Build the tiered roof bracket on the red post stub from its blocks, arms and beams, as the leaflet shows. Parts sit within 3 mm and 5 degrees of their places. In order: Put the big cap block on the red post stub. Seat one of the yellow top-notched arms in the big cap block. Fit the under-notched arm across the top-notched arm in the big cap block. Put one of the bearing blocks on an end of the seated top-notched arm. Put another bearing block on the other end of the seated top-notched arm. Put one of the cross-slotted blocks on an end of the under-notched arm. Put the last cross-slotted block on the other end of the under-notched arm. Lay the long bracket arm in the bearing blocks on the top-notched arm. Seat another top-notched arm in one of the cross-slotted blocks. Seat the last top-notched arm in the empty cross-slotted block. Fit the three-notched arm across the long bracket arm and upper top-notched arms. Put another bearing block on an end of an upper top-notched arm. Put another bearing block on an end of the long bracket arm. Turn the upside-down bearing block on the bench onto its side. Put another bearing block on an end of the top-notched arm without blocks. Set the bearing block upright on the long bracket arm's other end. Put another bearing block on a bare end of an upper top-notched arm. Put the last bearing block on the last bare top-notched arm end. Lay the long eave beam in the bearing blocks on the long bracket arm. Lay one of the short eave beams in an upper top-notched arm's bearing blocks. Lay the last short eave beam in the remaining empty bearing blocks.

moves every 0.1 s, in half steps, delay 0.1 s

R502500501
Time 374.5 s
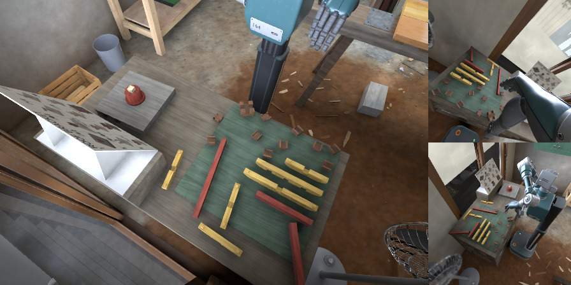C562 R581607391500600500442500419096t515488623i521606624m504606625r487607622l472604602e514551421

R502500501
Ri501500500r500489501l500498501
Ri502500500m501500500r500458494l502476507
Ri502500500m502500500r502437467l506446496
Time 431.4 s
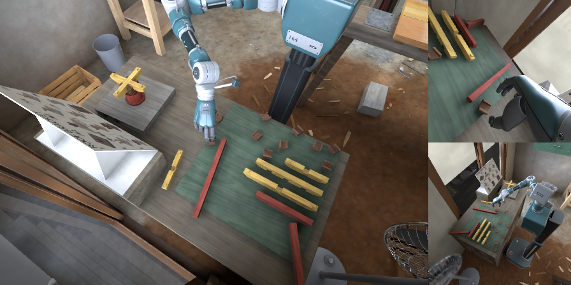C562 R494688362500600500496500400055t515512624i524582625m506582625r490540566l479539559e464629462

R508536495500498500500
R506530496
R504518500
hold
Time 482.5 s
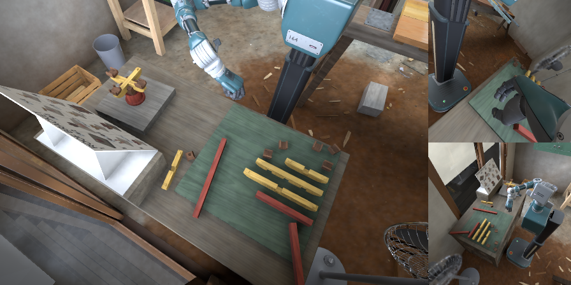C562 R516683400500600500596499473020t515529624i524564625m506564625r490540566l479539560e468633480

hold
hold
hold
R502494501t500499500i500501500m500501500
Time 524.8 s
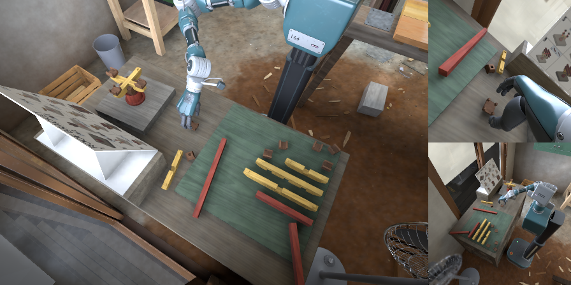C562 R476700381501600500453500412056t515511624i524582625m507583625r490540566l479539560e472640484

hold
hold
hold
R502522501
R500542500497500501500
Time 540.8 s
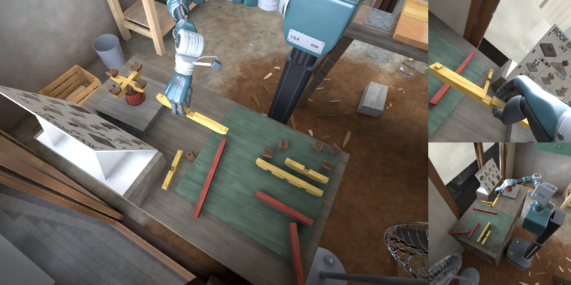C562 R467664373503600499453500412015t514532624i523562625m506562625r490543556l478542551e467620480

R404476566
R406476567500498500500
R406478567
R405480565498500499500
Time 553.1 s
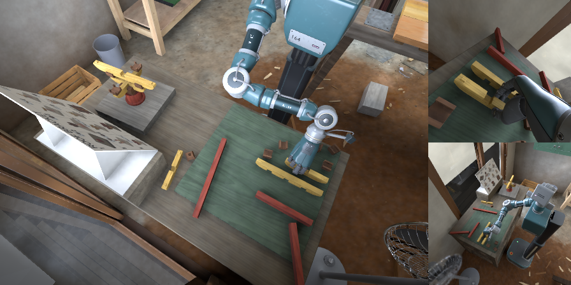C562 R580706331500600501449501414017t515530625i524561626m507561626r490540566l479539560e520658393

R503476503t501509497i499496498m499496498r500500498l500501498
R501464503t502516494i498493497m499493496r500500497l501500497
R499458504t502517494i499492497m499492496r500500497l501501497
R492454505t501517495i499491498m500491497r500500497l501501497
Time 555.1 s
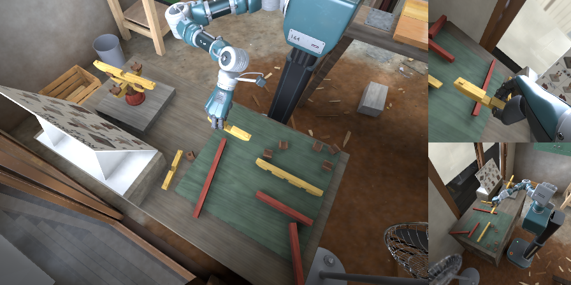C562 R499669361502600500452501412015t515531624i524561625m506560625r490542556l478542551e467633454

R391472544498500499500
R392476543498498499500
R390478542
R391478540
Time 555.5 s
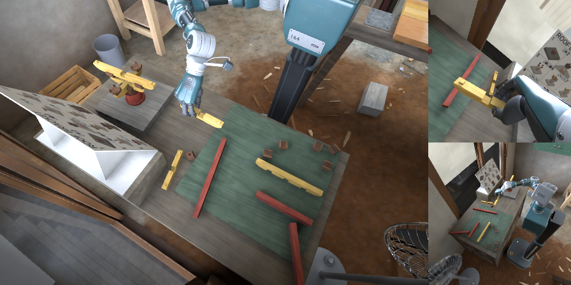C562 R474664371503600499453500412015t515531624i524561625m506560625r490542556l478542551e467627473

R390480542500500500500e508472559
R389480544
R389478544498498499500
R391478544
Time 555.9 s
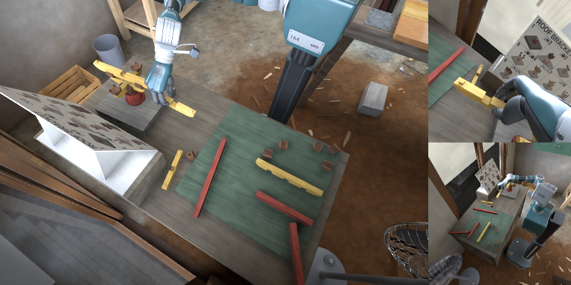C562 R450660380504600499454500411015t515531624i524561625m506560625r490542556l478542551e468622484

R391482544
R390482542
R392482543500498500500
R394480543
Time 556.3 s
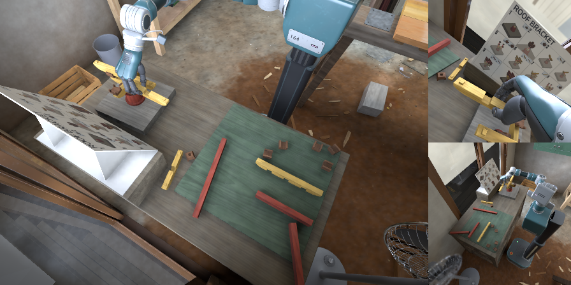C562 R426656389505600498454501411015t515531624i524561625m506560625r490542556l478542551e469621485

R395482541
R395486541e488496459
R402492540e488496453
R423500533499498502500e489496455
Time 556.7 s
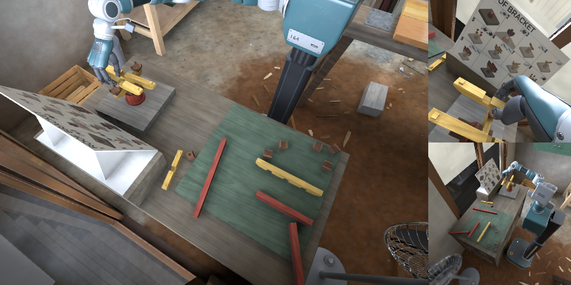C562 R402654398505600498455501411015t515531624i524561625m506560625r490542556l478542551e467621478

R448508523
R476520512
R497530503
R504526501
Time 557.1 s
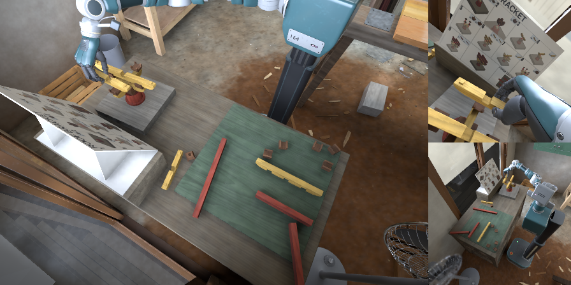C562 R395658401505600498456500410015t515531624i524561625m506560625r490542556l478542551e466622474

R504514501
hold
hold
hold
R504498501
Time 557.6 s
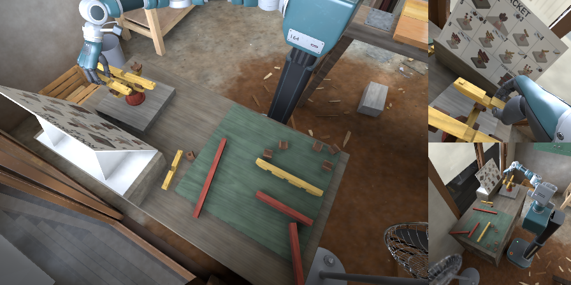C562 R395660401504600498456500410015t515531624i524561625m506560625r490542556l478542551e466623474

hold
hold
R504498500501500498500
hold
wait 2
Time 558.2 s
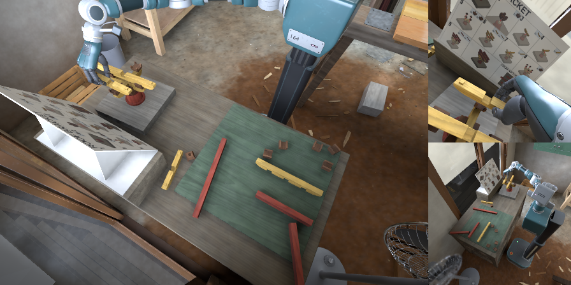C562 R395660401505600498456501410015t515531624i524561625m506560625r490542556l478542551e466623473

hold
R506496502
hold
R506496500
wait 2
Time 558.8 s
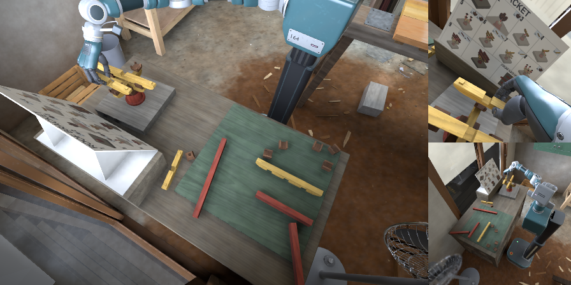C562 R395660401505600498456501410015t515531624i524561625m506560625r490542556l478542551e466622474

hold
R499506502492498493500
R494512504485498484500
R497514503488500487500
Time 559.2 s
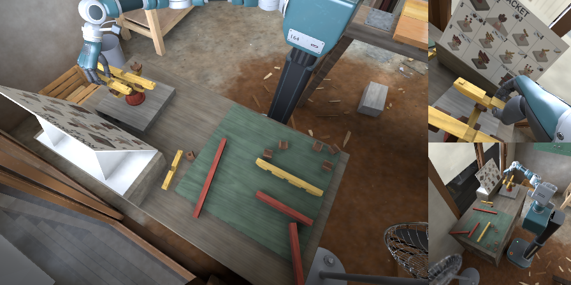C562 R394662401511599493456498410015t515531624i524561625m506560625r490542556l478542551e466623472

R502506501
R504498501500500500500
hold
R504498500
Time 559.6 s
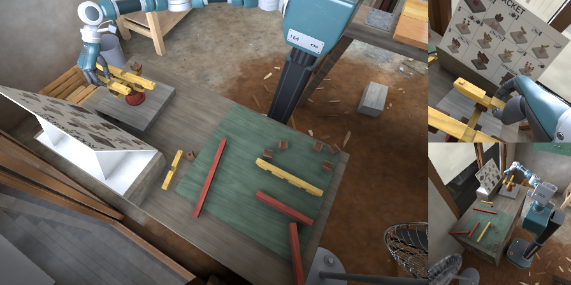C562 R394663401513599491456498410015t515531624i524561625m506560625r490542556l478542551e466624471

hold
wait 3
R504500501
R504502501
R504504501
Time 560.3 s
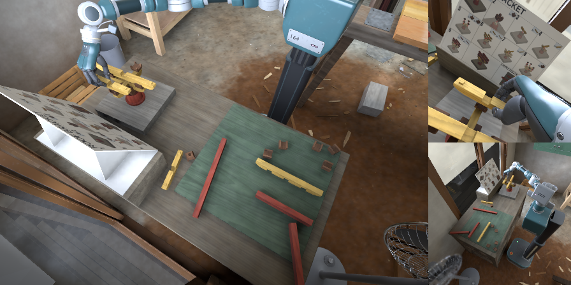C562 R394663401513599491456498410015t515531624i524561625m506560625r490542556l478542551e466624471

R504504501500498500500
R504504500
R504504500
hold
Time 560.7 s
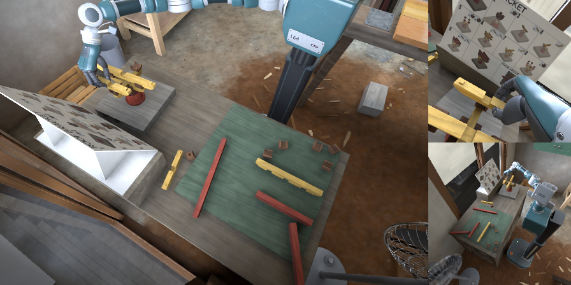C562 R394664401513599491457498410015t515531624i524561625m506560625r490542556l478542551e466625470

hold
hold
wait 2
R506504500500502500500
R507508503i498491497m500492497r500501500
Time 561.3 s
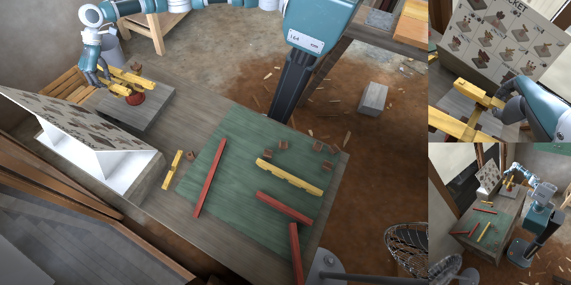C562 R394665401513599491457498410015t515531624i524561625m506560625r490542556l478542551e466625470

hold
hold
hold
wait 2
R504500500t500509498i499496499m499496499
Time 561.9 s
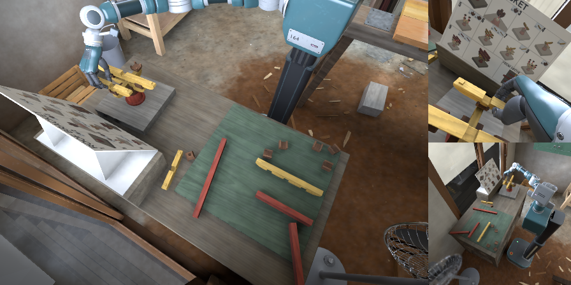C562 R394666401513599491456498410015t515531624i524561625m507560625r490543556l478542551e466625471

R503500499t500499500i500499500m500499500
Ri500501500m500501500
Rt500499500i500502500m500502500
R506496500t500499500i500503500m500503500
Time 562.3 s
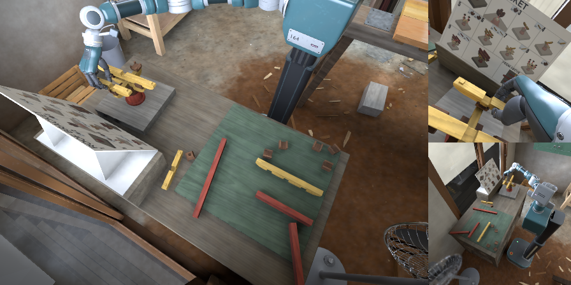C562 R394666401513599491456498410019t515528624i524562626m507562626r490543556l478542551e466625470

R506490500t500498500i500503500m500503500
R506464502t500492500i500508500m500509500r500499502l501498502
R504436500t500490500i500511500m500512500r500498506l500499503
R510418497500502500500r500499505l501498506
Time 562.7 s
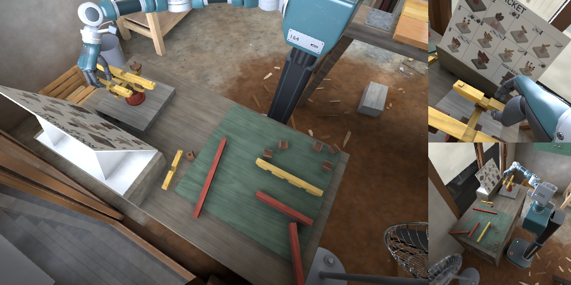C562 R394659401513599491456498410034t515522625i524570626m507571626r490541559l478540553e466623470

R516418491500506500500r500499503
R537442471501520503500t500499500r500500502l500500503
R560474448503536503500r500500502l500500502e506492541
R582508430505548504500r500500502l500500502
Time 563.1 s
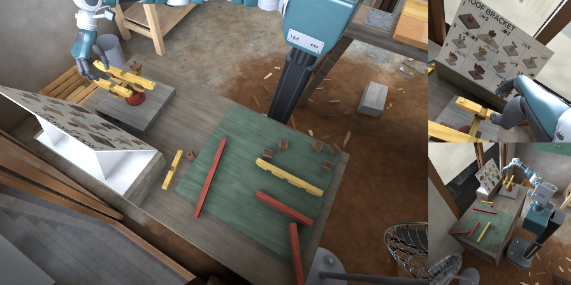C562 R401648395511599491444498417042t515518624i524575626m507576626r490541563l478540558e466619475

R592528421503554503500r500500502
R596544416503554503500r500500502
R593550418504554501500
R592556419506556502500r500499501
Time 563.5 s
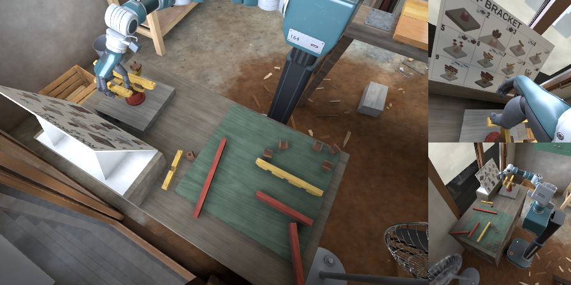C562 R420656378504600491416499445042t515518624i524575626m507576626r490541565l478539559e466622473

R591558423506554502500
R588562424506552502500
R585566427506552500500e508528388
R581566426504552500500
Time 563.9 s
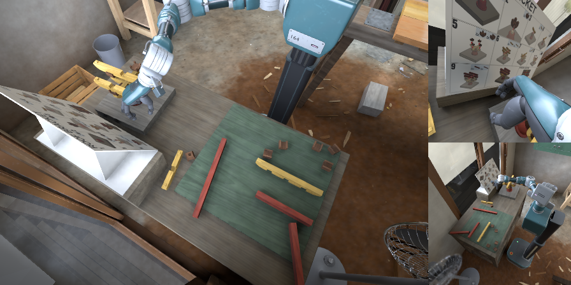C562 R438670361501600495402500482042t515518624i524575626m507576626r490540566l478539559e466628452

R577568426504552500500
R578572429507550498500
R577572433507546498500
R566566444504538500500
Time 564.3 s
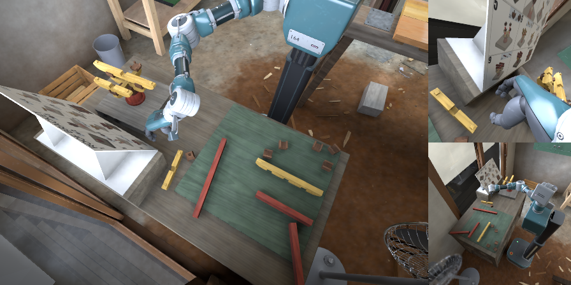C562 R456687344500600499402500522042t515518624i524575626m507576626r490540566l478539559e475637426

R552560460503528499500e550526425
R529550481500516500500e531518458
R510542495
R502526501500500500500
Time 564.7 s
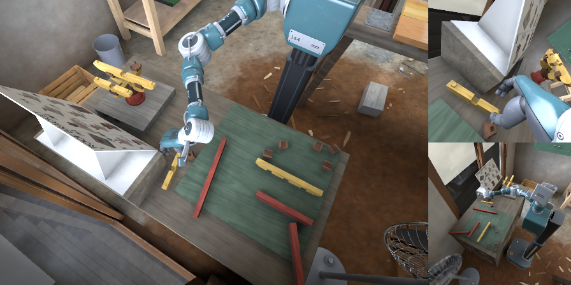C562 R461698340500600500405500532042t515518624i524575626m507576626r490540566l478539559e482642416

R502506501
hold
hold
hold
hold
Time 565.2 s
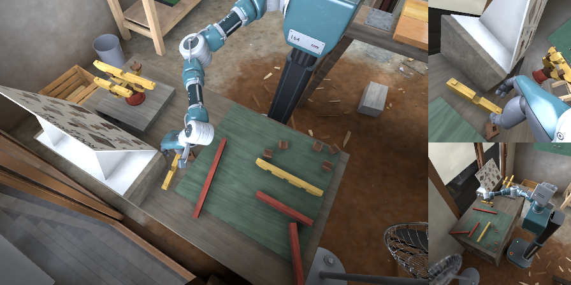C562 R461698340500600500405500532042t515518624i524575626m507576626r490540566l478539559e483642416

hold
R502500501
hold
R502500501
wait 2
R503518499
R503538499
R502548501499498502500
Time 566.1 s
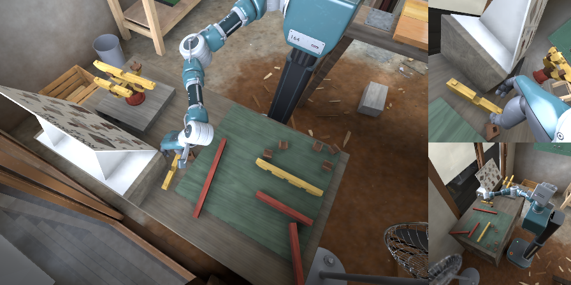C562 R461701340501600500405500532042t515518624i524575626m507576626r490540566l478539559e484644415

R502542501
R502526501
hold
hold
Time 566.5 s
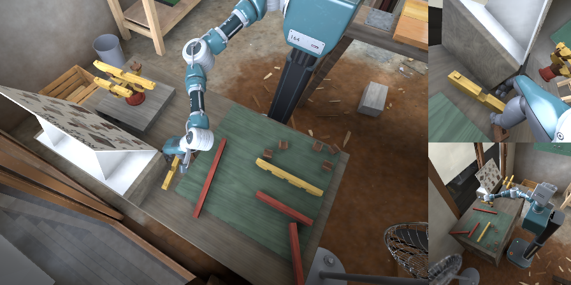C562 R460708340500600500405500531042t515518624i524575626m507576626r490540566l478539559e485647415

hold
Rt500506500i500493500m500493500
Rt500512500i500488500m500488500
Rt500512500i500487500m500487500
Rt500511500i500491500m500488500
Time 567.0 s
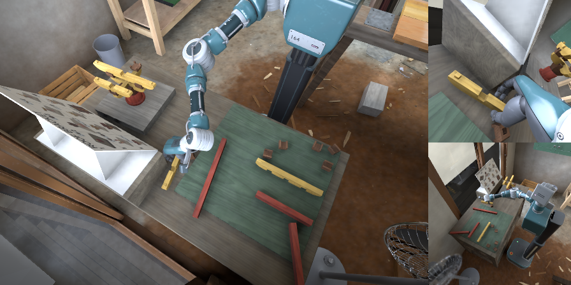C562 R460708340500600500405500531022t515528625i524564626m507565626r490540566l478539559e485647415

Rt500504500i500493500m500493500
Rt501502499i500497499m499498499
Rt501509497i499495498m499496497r500500498l501500499
Rt502516495i498493497m499494496r500500497l501500497
Rt502518494i498492497m500493496r500500497
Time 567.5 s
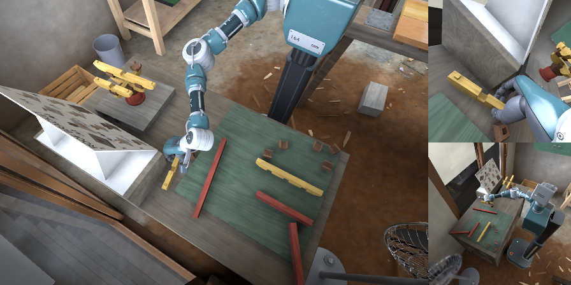C562 R460708340500600500405500531016t515530624i524561626m506561626r490540565l479539559e485647415

Rt502518494i499490497m500491496r500500497l501500497
R504492501r500500497
R504480501l500500498
R503466499t501517495r500500497l500500498
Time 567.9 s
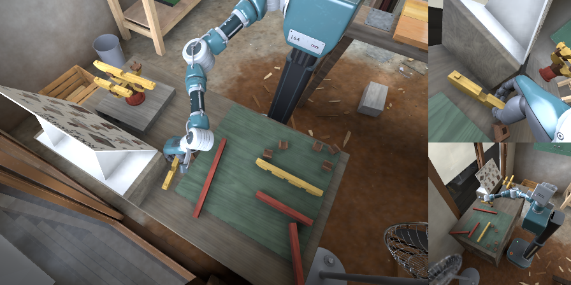C562 R460707340500600500405500531015t515531624i524560626m507561625r490540561l479539555e485646415

R503460499
R504454506m499492497r500501497l500501498e488478504
R504450517500496500500e478476518
R502442539500488500500e464478544
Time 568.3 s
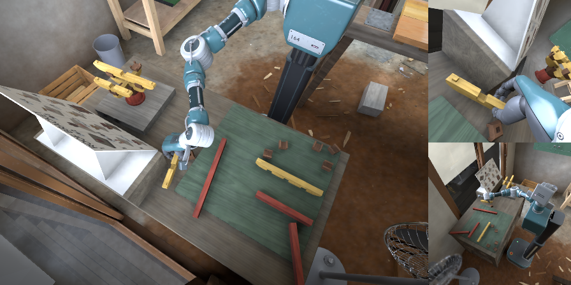C562 R461699340500600500405500530015t514531624i524560626m507561625r490540558l479540553e482642417

R504438568500478500500t503518495r500501499l500501499e449476577
R505432588500472500500
R509432595498470499500
R510432598498468499500r499501499l500501499
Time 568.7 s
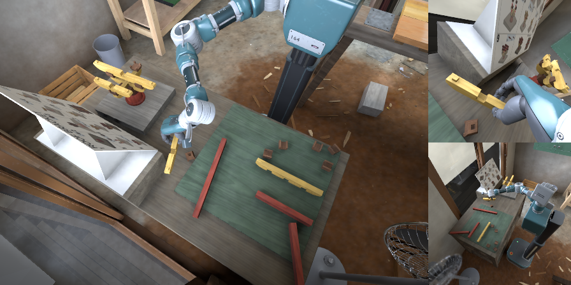C562 R461685355499600499401500514015t515531624i524560626m507561625r490541557l478541552e471637438

R509436600500468500500
R506438603501468498500
R501440605501466498500
R491442603501464498500
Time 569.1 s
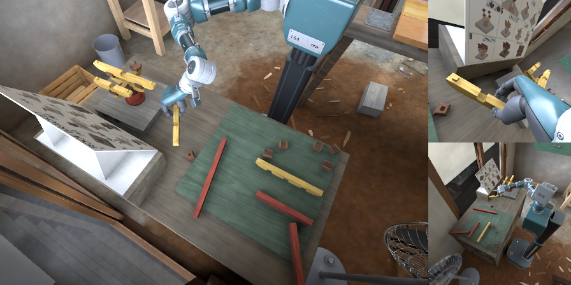C562 R462672377500600498400500491015t515531624i524560626m507561625r490542556l478542551e466629465

R482444600500462500500
R468448595498462499500
R456452593499460497500
R445458590499460497500
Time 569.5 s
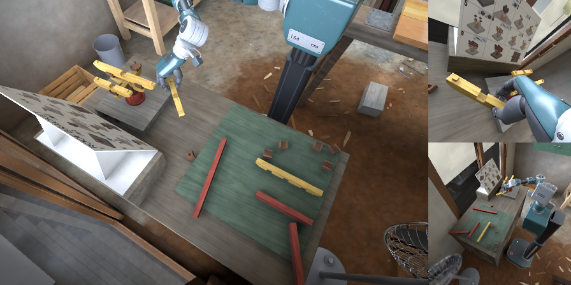C562 R455660401501600498409500460015t515531624i524560626m507561625r490542556l478542551e472619495

R432462583498460499500
R423468574498460499500
R411474565498462499500
R405482560498462499500
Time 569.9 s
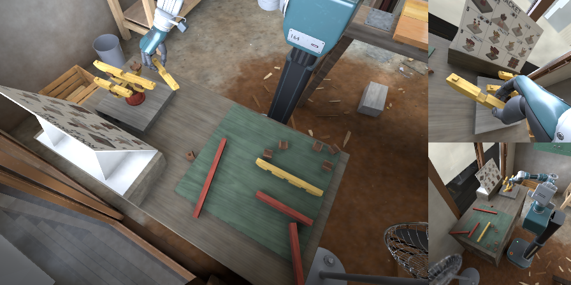C562 R438653417503600497424501435015t515531624i524560626m507561625r490542556l478542551e483611513

R401486559500462500500
R400490556499462502500
R403494553497462501500
R417500545498468499500
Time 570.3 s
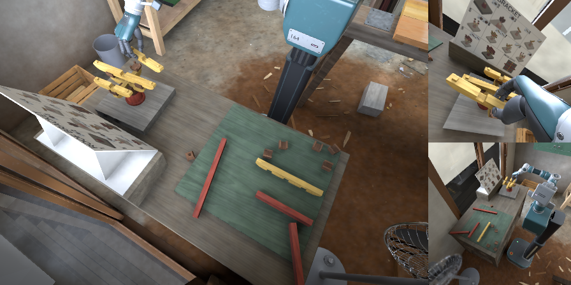C562 R419651428504600498442501418015t515531624i524560626m507561625r490542556l478542551e482611511

R440508533500476500500
R467520520501484503500
R490530509
R501530503
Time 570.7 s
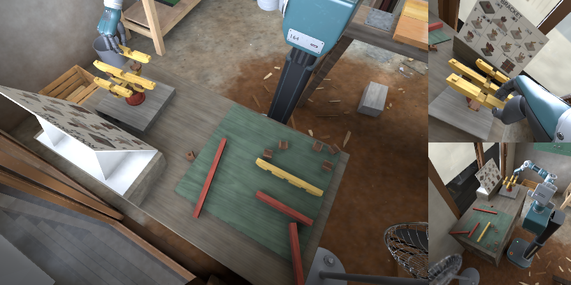C562 R407654434505600498456500410015t515531624i524560626m507561625r490542556l478542551e479614507

R504520501
R503508499
R503502499
Rt503518494i497490496r500501500
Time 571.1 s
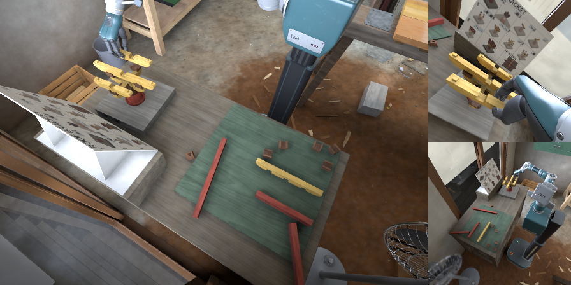C562 R407658434504600498456500410015t515531624i524560626m507561625r490542556l478542551e479614507

hold
hold
hold
hold
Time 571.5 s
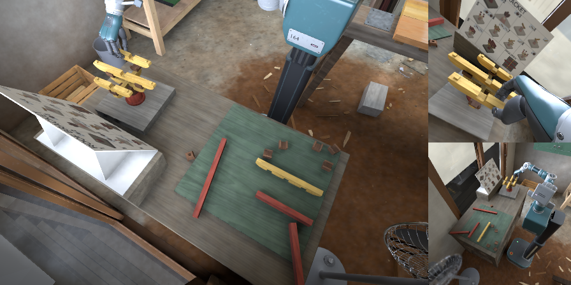C562 R407658434504600498456500410015t515531624i523561626m506561625r490543556l478542551e479614507

hold
R506498500
hold
hold
Rt501517495m500493498
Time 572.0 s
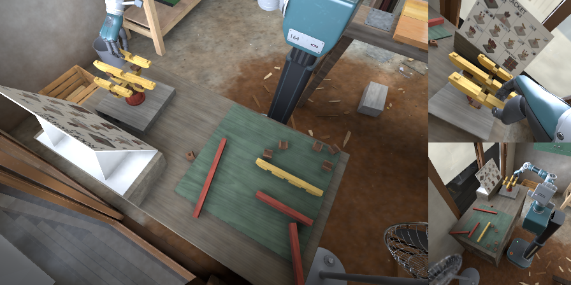C562 R407658434504600498456500410015t515531624i523561626m506561625r490543556l478542551e479614507

hold
hold
R500502500499498497500
R498508499498496495500
